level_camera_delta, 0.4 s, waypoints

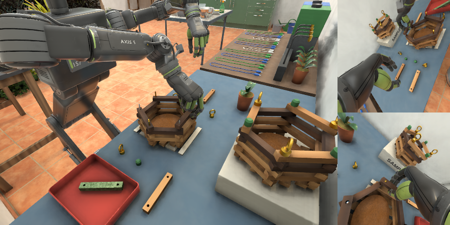R 58 364 466, -2 100 -2, 86 0 -51, 14, tips 16 33 125, 23 62 125, 6 61 125, -10 43 56, -22 42 51. L 104 281 783, -2 100 0, -37 0 93, 34, tips 15 -22 124, 24 -71 125, 6 -71 125, -10 -41 66, -21 -39 59. Base. Camera 482, -2 62 78, 100 3 0

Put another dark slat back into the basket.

R500510500500500500486t500511496i500496499m500494498r500500500l501499501 L500500500500500500501t500500500m500500500r500500500l500500500 B500500500
